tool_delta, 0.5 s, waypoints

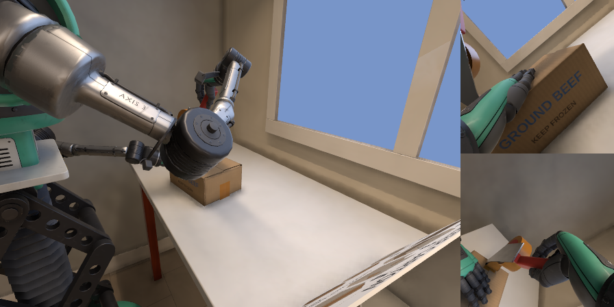R -85 112 810, -12 87 48, -63 -44 64, 17, tips 14 31 124, 20 63 125, 5 63 125, -13 54 121, -28 59 109. L -142 389 791, 44 88 18, -81 47 -36, 28, tips 50 -106 74, 26 -144 97, 4 -153 102, -18 -148 94, -40 -123 86. Base. Camera 435, 0 34 94, 100 -1 0

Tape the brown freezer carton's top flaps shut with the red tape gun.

R499490501500500500485t502533485i500479492m500486494r500499500l500500500 L508501490498499500498t500500501i500501501m500503503r500500499l500499497 B500500500
